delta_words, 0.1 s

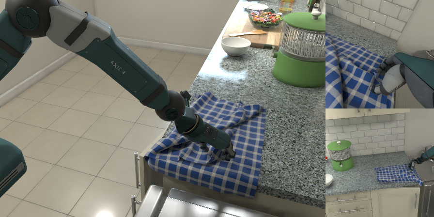R 157 582 662, 13 92 37, 93 2 -37, 38, tips 15 20 124, 21 73 126, 4 74 125. Camera 1523, 0 55 84, 100 -1 0

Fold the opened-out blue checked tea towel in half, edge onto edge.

R right 2 up 1 close 8t500504500i500494500m500496500
